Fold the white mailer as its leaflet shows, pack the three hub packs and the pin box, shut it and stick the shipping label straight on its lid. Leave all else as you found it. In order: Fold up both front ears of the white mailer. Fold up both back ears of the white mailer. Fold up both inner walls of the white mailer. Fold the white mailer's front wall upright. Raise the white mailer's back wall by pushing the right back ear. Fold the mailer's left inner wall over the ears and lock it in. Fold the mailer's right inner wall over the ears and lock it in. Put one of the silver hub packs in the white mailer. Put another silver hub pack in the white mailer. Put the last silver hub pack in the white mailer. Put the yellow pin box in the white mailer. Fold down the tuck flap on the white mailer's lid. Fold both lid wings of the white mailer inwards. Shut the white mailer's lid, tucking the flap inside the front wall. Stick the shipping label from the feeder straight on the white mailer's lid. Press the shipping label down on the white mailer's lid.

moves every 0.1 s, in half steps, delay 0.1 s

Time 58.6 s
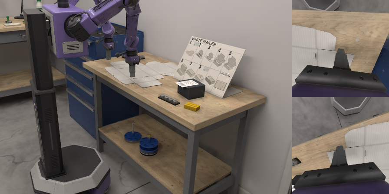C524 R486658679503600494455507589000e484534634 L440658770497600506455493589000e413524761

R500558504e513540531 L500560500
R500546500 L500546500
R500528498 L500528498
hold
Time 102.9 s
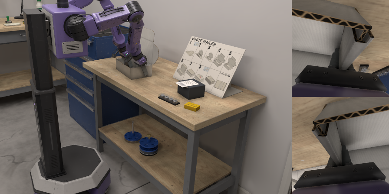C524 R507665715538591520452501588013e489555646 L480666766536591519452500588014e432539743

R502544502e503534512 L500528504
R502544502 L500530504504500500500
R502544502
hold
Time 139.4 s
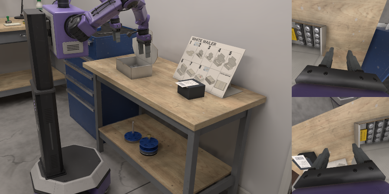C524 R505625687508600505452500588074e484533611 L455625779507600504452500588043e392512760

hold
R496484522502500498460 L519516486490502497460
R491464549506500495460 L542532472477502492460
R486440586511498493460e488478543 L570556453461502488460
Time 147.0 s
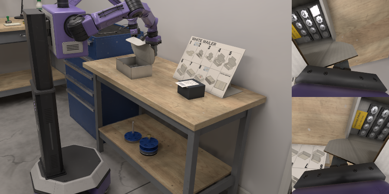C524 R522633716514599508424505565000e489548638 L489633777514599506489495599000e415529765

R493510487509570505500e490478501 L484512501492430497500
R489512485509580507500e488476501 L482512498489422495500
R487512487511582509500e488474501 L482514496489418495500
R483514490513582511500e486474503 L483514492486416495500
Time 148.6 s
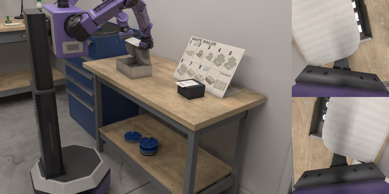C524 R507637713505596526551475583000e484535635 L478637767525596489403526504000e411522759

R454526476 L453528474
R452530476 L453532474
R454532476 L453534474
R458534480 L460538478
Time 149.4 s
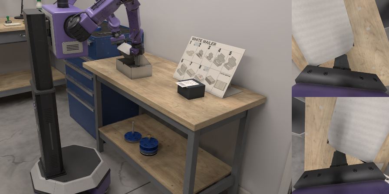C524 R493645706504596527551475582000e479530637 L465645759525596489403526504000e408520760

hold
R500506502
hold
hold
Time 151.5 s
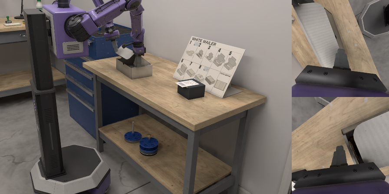C524 R496647701505600504470498595000e485538636 L459633737527596491404528504000e400509741

R494510499 L523534514
R492512497 L519530512
R489518495 L513530509
R487524493 L506528503
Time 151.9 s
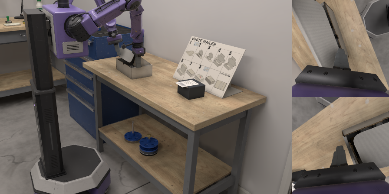C524 R495648701504600503469498595000e485538637 L462639738527596491404528504000e407513744

R485528493 L500526500
R485532491 L496524498
R485536493e503514514 L492526497
R487538491498500498500e503516516 L486526495
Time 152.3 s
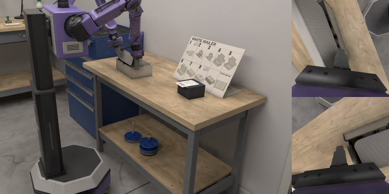C524 R493652700504600503469498595000e485539639 L463644739527596491404528504000e411516746

R489536489492494497500 L468506497
R492534483484490496500 L450484499
R496534480475484494500 L442468501
R498536478471484493500 L446468501
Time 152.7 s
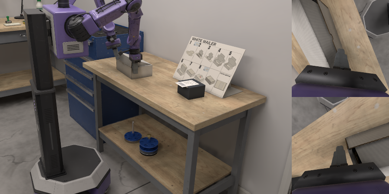C524 R491658698505600499466502594000e485541642 L459646738527596491404528504000e410516747

R502536482471484493500 L466480499
R504534484473484494500 L484492499
R505532487478486496500
R505526491484490496500
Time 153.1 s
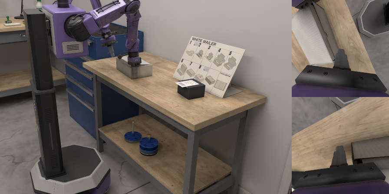C524 R490664695510598484458518589000e483545650 L451641738528596491404528504000e403512747

R504518496490494497500
R502510498
hold
hold
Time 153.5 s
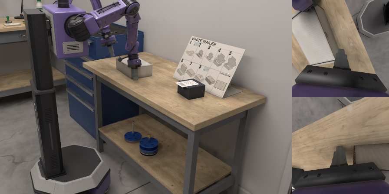C524 R491667694512597478454525585000e482548654 L451642738528596491404528504000e403512747

hold
R513480487 L510480517504516500500
R527452471500502498500e508466457 L521460532506532501500
R548418451508506495500 L533438551510550501500
R560398436521514492500 L538428559512560503500e453488533
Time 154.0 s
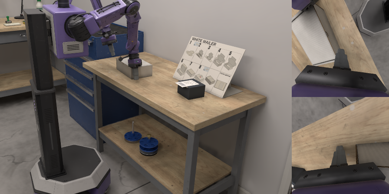C524 R493665692512597478455525585000e483546652 L453639741527596491405528512000e401511747

R569398425539526488500 L540422563513566505500
R571410419553538487500e488422328 L540420567514568505500
R569428421561544488500e479446321 L540420567514568505500
R567442423563548490500e474470324 L540422567514566505500
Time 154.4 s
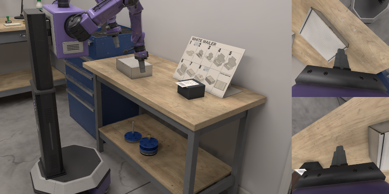C524 R503650682516598491464515592000e483532629 L458628749522597488413525542000e393509754

R566452428564550494500 L540422565513566505500
R564460428566550496500 L540426563513562505500
R566468428566550498500e459532343 L533440553510552503500
R567476425566550500500e455554345 L524456540508538503500
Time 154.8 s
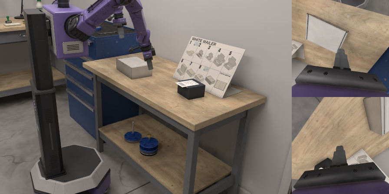C524 R514640669523595522491479597000e478528599 L465615760515598489436518575000e390511761

R571482421568548500500 L514474521504522502500
R573488419566544498500e453566384
R566496428558536497500e477504468
R555498439548528496500e500474520
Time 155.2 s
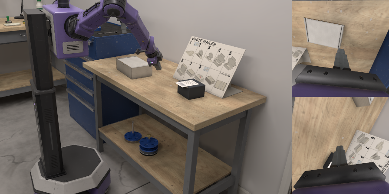C524 R527636655535578552520439577000e470539574 L469607767511599490454514588000e390513764

R549498449540520496500e511474531
R548496453538518496500e511502509
R557500440548520496500e515536487
R567504425562522496500e515570464
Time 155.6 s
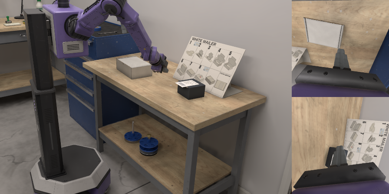C524 R536635645545561565528421555000e470536577 L469607767511599490454514588000e390513764

R563506426564518496500e512588453
R552506437554514497500e506588455
R531504463534508499500e499564466
R514502483e498534482
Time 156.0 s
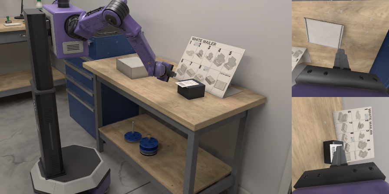C524 R546636634553536576531408522000e473548571 L470607767511599490454514588000e390513764

R504498496506502499500e499512494
hold
hold
hold
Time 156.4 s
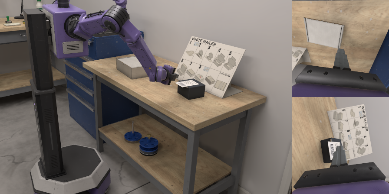C524 R548636631555530578531406514000e472552569 L469607767511599490454514588000e390513764

R500522502500500500532
R500544504
R503564506
R509566505e511566493
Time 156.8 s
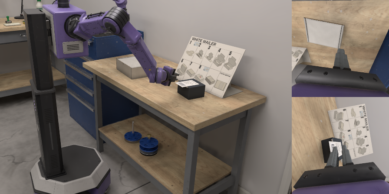C524 R548639632555530578531406514031e473555568 L469607767511599490454514588000e390513764

R521550508e516556502
R531530511
R536512515
R532504517
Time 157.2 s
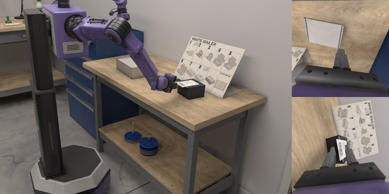C524 R550648633555530578531406514032e476564568 L469607767511599490454514588000e390513764

R521500512
hold
hold
R500500500
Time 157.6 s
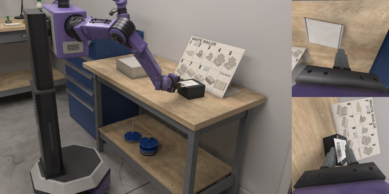C524 R555649635555530578531406514032e479565572 L469607767511599490454514588000e390513764

hold
hold
R500500500500500500468
hold
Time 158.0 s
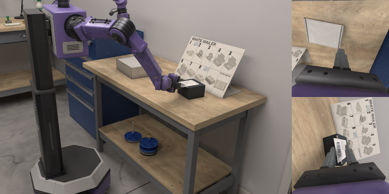C524 R555649635555530578531406514032e479565572 L469607767511599490454514588000e390513764

hold
hold
R500494500
R500482502
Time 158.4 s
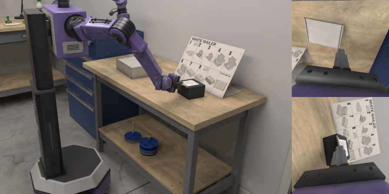C524 R556649635555530578531406514000e479565572 L469607767511599490454514588000e390513764

R504470504
R513462507e491482495
R519462508
R523466512
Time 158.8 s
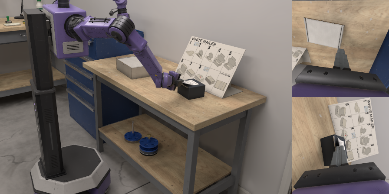C524 R556646636555530578531406515000e478562572 L469607767511599490454514588000e390513764

R525460512
R525448514
R510434523e488460499
R484428544e477460488
